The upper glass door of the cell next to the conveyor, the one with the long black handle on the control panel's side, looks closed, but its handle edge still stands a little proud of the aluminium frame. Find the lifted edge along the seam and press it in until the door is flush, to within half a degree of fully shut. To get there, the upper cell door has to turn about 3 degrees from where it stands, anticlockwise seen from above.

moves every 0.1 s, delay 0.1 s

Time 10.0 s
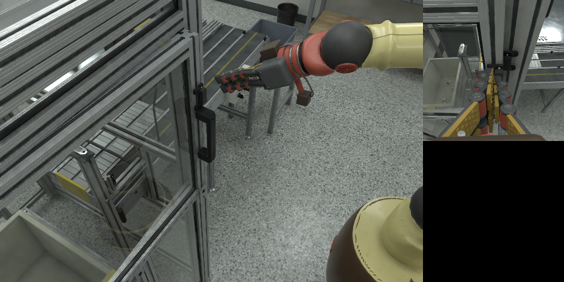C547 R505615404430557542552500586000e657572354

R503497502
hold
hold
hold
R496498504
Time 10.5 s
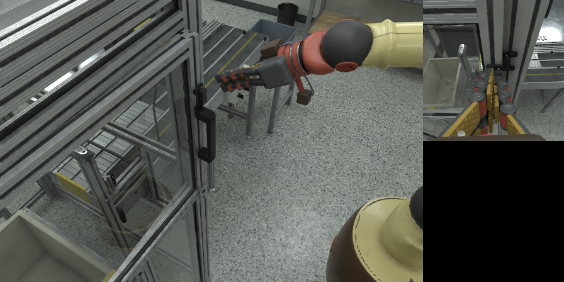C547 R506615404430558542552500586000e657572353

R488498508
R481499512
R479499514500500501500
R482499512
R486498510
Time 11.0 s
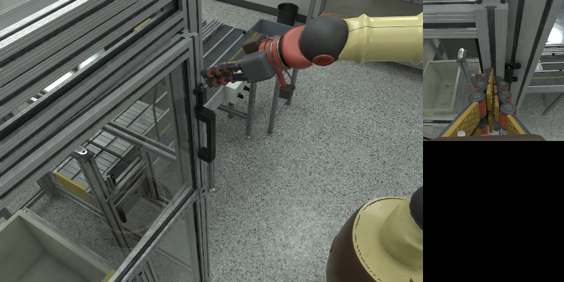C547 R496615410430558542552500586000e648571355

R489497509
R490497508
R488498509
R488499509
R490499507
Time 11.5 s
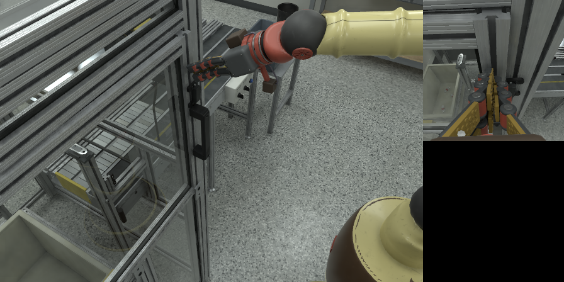C547 R489615414430557542551500586000e639570357

R494497505
R498497504
R500497503
hold
R500498502
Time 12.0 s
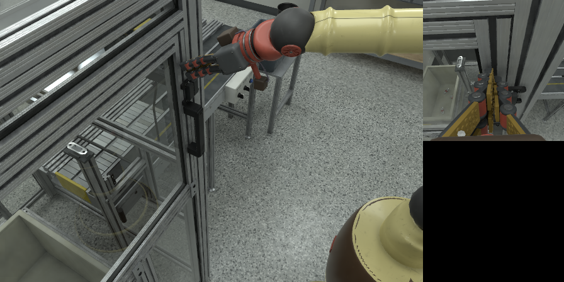C547 R485615416430557542551500586000e635570358

hold
hold
R507499498500500500540
R515499493500500500540
R526498487500500500540
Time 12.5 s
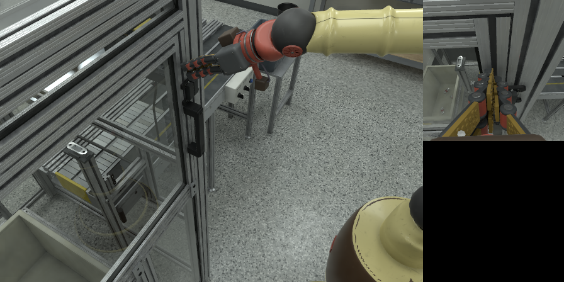C547 R486615416430557542551500586000e636570358

R535497481500500500540
R539497478500500500540
R539499479500500500540
R534500482499500500540
R528500485499500499540
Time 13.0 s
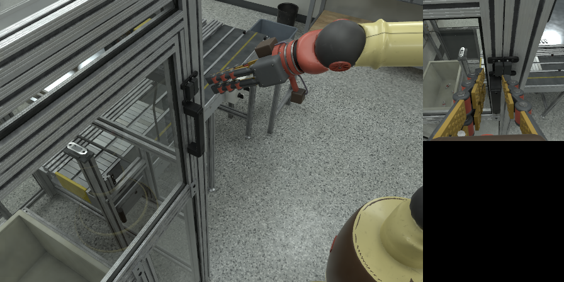C547 R505615405429556543551500586031e654572354

R521500489499500499540
R515500492499500499540
R509499496500500499540
R504498499500500499540
R502499501500500500540
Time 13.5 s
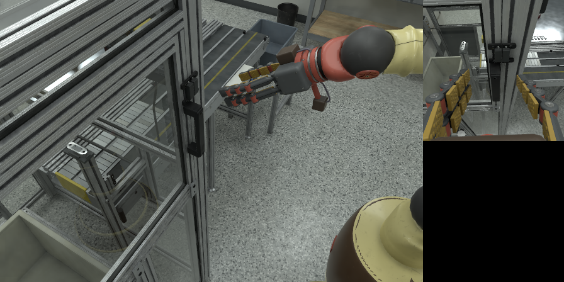C547 R513615400429557542551500586076e665574353

R502499501500500500540
R503498500500500500540
R503498500499500500534
hold
hold
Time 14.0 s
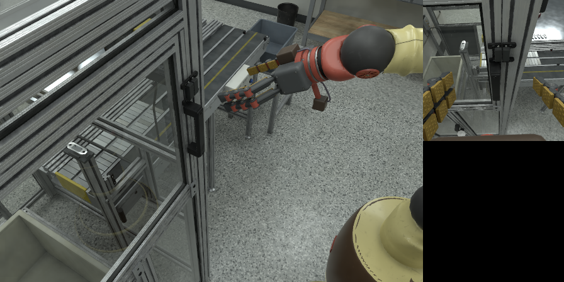C547 R513615400430557542551500586120e665574353

hold
hold
hold
hold
hold
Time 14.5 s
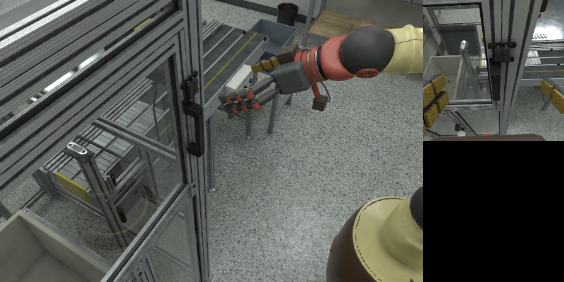C547 R513615400430557542551500586132e665574353

hold
hold
hold
hold
hold
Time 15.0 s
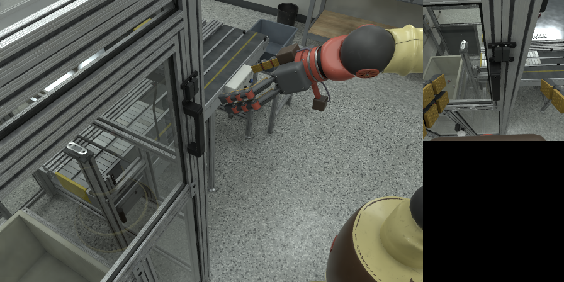C547 R513615400430557542551500586132e665574353

done
